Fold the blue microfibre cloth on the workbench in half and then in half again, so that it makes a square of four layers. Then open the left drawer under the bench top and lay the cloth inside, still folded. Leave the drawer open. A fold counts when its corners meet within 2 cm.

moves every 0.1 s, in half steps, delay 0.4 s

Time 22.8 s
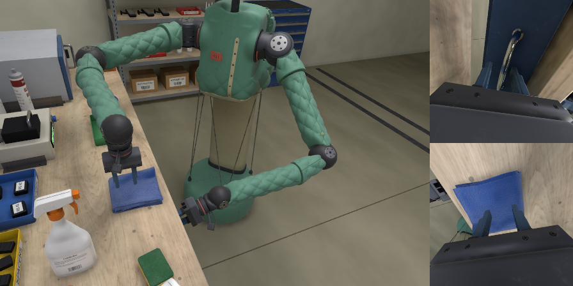C537 R440677418500600500407500463045e385617533 L472720411414531460472405487040e631691492

R501540507500502500500
R500536506
R500524503 L503502506
R500516503 L510502510
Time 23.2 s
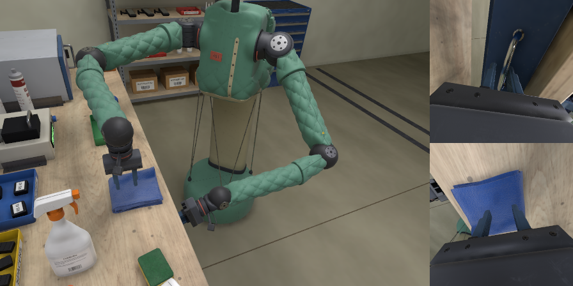C537 R441680419500600500407500463045e385618533 L472719411413531461472405487015e631689491

R504504504500500500497 L527502519
R510502507 L549502527
R523500511500498500500 L575502539
R537500517500496500500 L593502546
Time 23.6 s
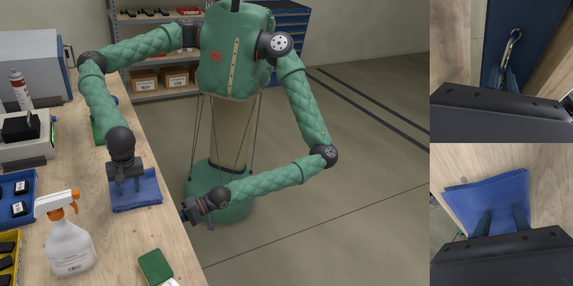C537 R441688419500600500407500464045e385622533 L472719411413531461472405488011e631689491

R547500519500494500500 L599502549
R549502519 L597504547
R547502519500496500500 L597504547
R544502519500496500503 L597504547
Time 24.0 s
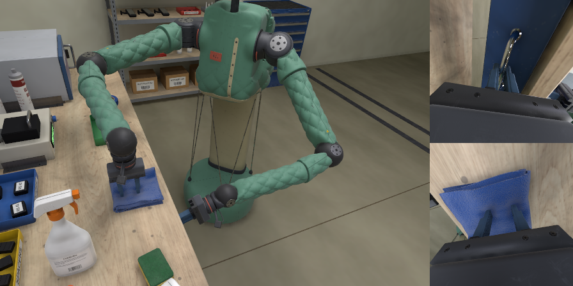C537 R444689420500600500407500464042e385622533 L483719416413531461472405488012e646687497

R537502517501496499500 L599504549
R528502514501496499500 L599504549
R517496509500498500504 L597504547
R508486506 L597504547
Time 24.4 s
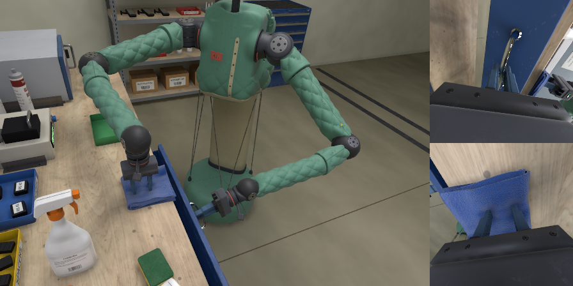C537 R453689424499600500408499461042e387623532 L504719425413530461472405488012e665680506

R503470506500500500508 L599504549
R503454506499500501500 L596504549
R511450509496500507508 L596504549
R521460513491500517500 L599502549501498496500
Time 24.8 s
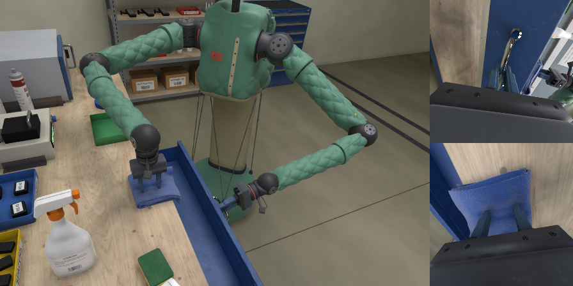C537 R458688426499600500409499459048e388623531 L522719434413530461472405488012e678671513

R531472517489500525508 L599502549
R538480519487500530500 L599502549501498496500
R542484520487500532509 L589500544
R541488521486500534500 L575500539503498497500
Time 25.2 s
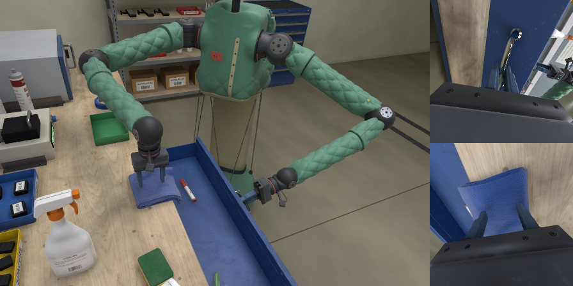C537 R461680427496600498409495459064e388617530 L546719444413530461472405488012e696648523

R541486521486500534508 L554498529
R539486523486500534500 L532498519
R541488521486500534503 L514498511501500499529
R541494521486500534500 L504498507
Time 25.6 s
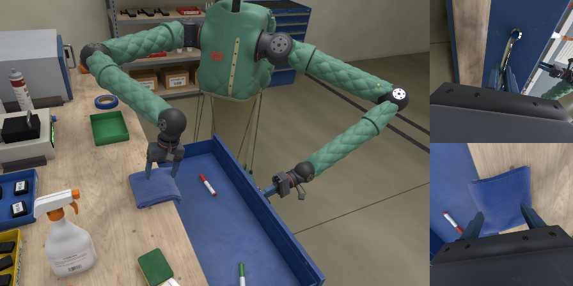C537 R469677430474596488413471461081e395609525 L566719453414532461471405487012e705632532

R534506517484500532500
R525524514484500532500
R517538511486500534500 L503494509
R511546509487500532500 L511492511
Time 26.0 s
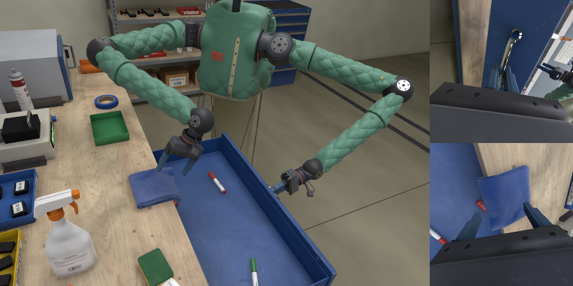C537 R477675434454586479421450464092e403604521 L572719456414532460470405487012e706628534

R507542507489500525500 L530486519
R504532507491500517500 L548478526
R503518506494500511500 L561472533
L563470536
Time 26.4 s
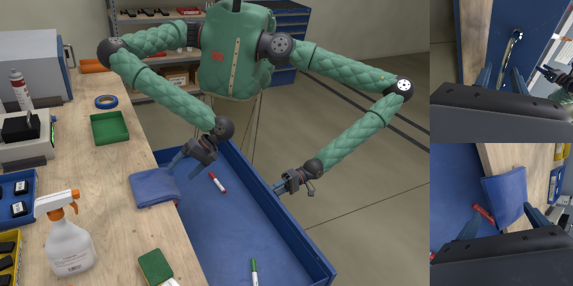C537 R483680436435570471436428471092e415602514 L573719457414533461470406486041e707628535

L554476531
R497498503 L538482521
L521490513
hold
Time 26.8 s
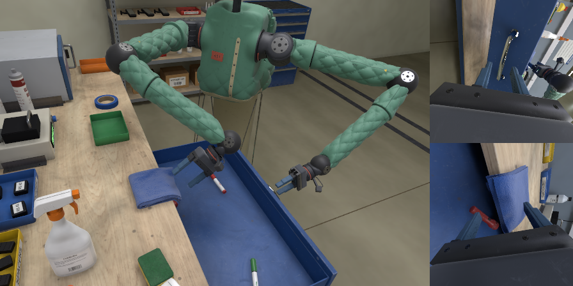C537 R484687437425558467448418476092e422604511 L582715461414533460470406486041e710619541

L500496503
hold
hold
R487506499e513492496
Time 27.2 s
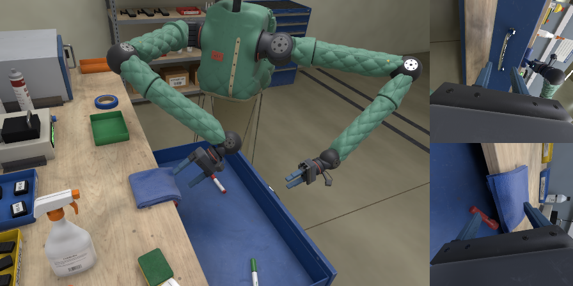C537 R484687437425557466448418476092e423605511 L591712465414533461470406486041e713610547

R475518491e516480496
R460524486e507488499
R453522481499498499500e491506503
R448514481e484516504
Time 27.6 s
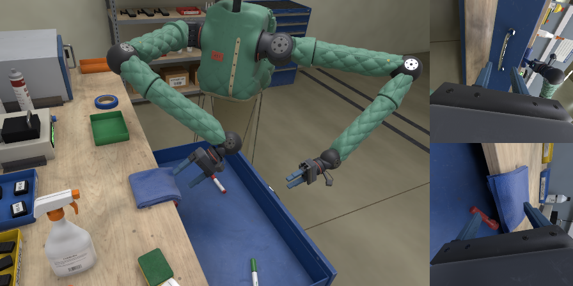C537 R484687437425557466448418476092e423605511 L592712465414533461470406486041e713610547

R451504481
R460498486
R473496490500500500500
R490492499
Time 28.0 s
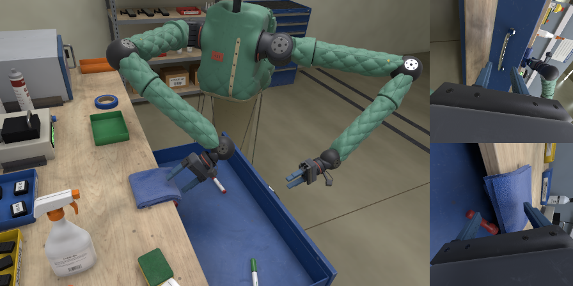C537 R476693433426557466448418476092e420602512 L592712465414533461470406486041e713610547

R504490504500500500480
R511490509
R511490509500500500466
R511490509
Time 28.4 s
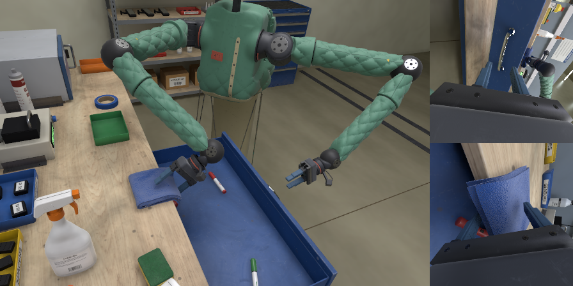C537 R469693430426557466448418476092e417601513 L591712465414533461470406486041e713610547

R511488509500500500479
R511490509
R510490507
R507492507
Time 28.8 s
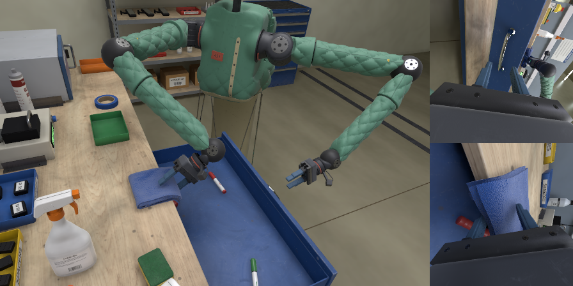C537 R471692431426557466448418476052e418601513 L592712465414533461470406486041e713610547

hold
hold
R499498501500500500490
R499498501500500500490
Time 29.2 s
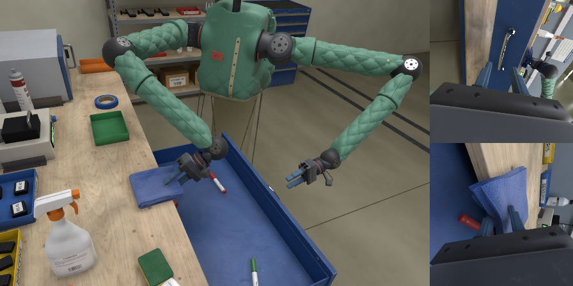C537 R473690432426557466448418476032e419600513 L591712465414533461470406486041e713610547

R499498501500500500490
R499496504499500499490
R499496504499500499490
R500496503500500500492
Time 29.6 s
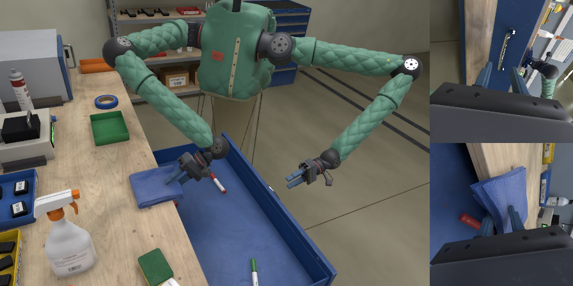C537 R473690432426557466448418476023e419600513 L592712465414533461470406486041e713610547

R499498501500500500492
R499498501500500500493
R497498503500500500493
R500498503500500500493
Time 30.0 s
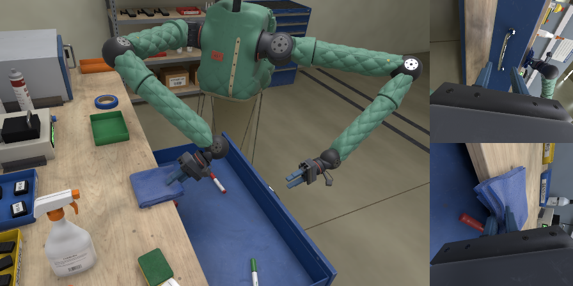C537 R473690432426557466448418476014e419600513 L591712465414533461470406486041e713610547

hold
hold
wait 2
R499486504500500497500
R500472503501500496500
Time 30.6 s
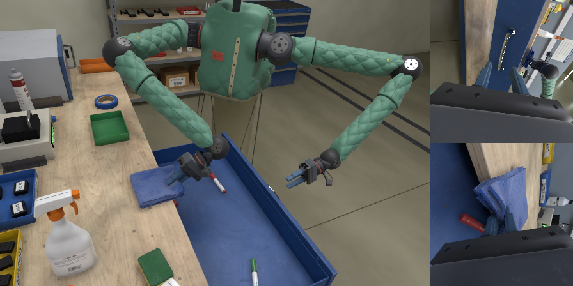C537 R473690432426557466448418476013e419600513 L591712465414533461470406486041e713610547

R507454499503502494500
R516442493504502490500
R531432480506500489500
R544430468506500489500
R555446459504500487500
R557470452503500489500
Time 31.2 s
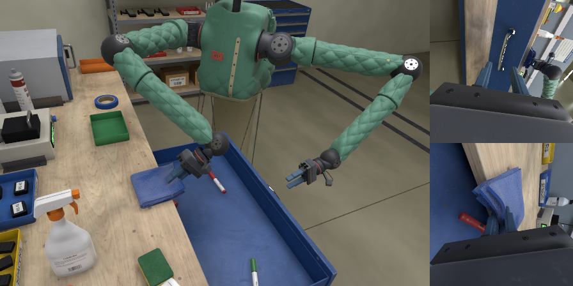C537 R474685432427560467446420475013e418597513 L591712465414533461470406486041e713610547

R555504448503500492500
R550534451503498494500
R538562459
R527576470
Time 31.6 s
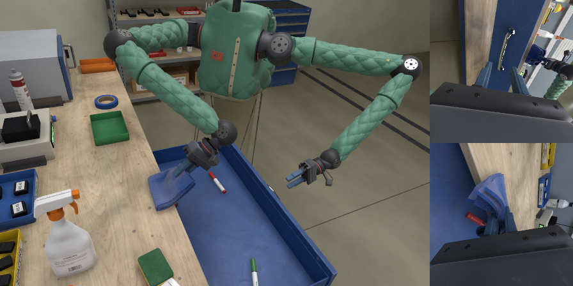C537 R484672424433568470438427472013e425594511 L592712465414533461470406486041e713610547

R518586487496500501500
R514586500496500504500
R521580513496498507500
R532568519496500510500
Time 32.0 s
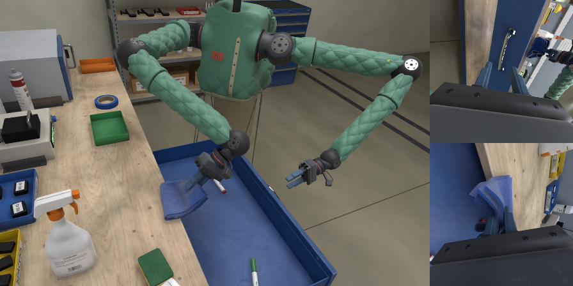C537 R493679415436571472435430470013e434600507 L591712465414533461470406486041e713610547

R544560521494500511500
R548554523494500511500
R547546524496500510500
R545544526497500508500
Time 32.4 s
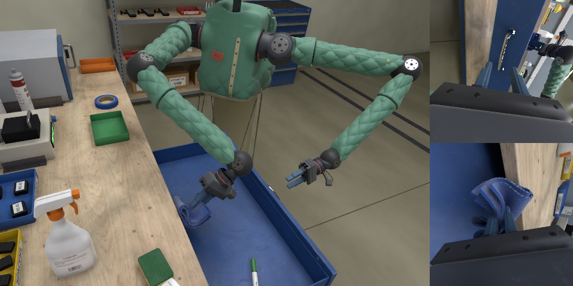C537 R499699414433568470438427472013e445613504 L592712465414533461470406486041e713610547

R542540523496500507500
R538534521497500506500
R535530519497500503500
R530526516497500503500
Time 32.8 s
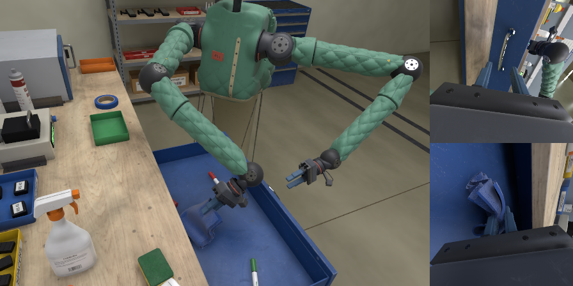C537 R509711418428562468444421475013e456621502 L592712465414533461470406486041e713610547

R523522514
R515512510
R506504506500500500500
R501498504
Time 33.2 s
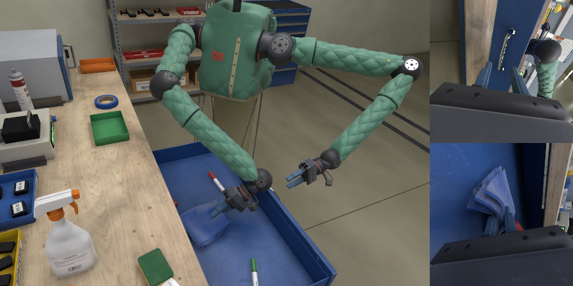C537 R516718422426558467447419476013e462626502 L592712465414533461470406486041e713610547

hold
hold
hold
hold
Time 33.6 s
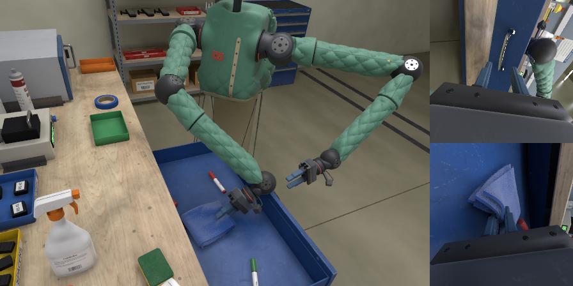C537 R520721423425558466447418477013e466629502 L592712465414533461470406486041e713610547

R500496503500500500527
hold
R499496501
hold
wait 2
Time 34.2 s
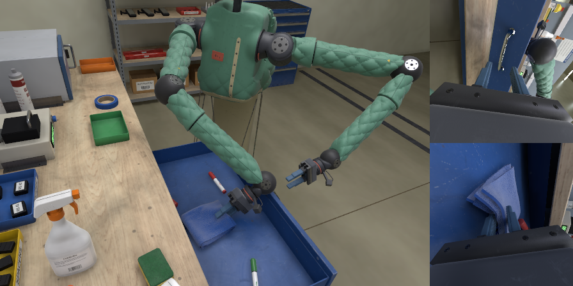C537 R520721423425558467447418476040e466629502 L592712465414533461470406486041e713610547

R501496504
R506492506
R514484509
R524474513
R531466517
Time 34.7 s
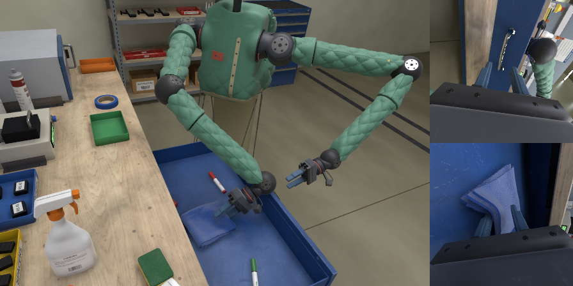C537 R520721423425558467447418476040e466629502 L591712465414533461470406486041e713610547

R534456520
R531448520
R527436521
R518426524
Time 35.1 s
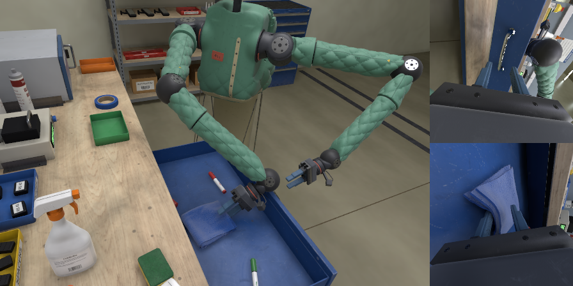C537 R524718425425558466447418476040e467627502 L592712465414533461470406486041e713610547

R504420533
R493414541
R484410547e479438501
R483408548e490412504
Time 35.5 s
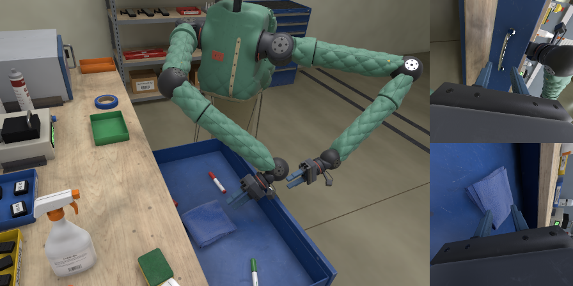C537 R530706429426558466447418476040e469621501 L592712465414533461470406486041e713610547

R481412547e504386510
R484422544e506404511
R487442532e506442509
R490462521e510460507
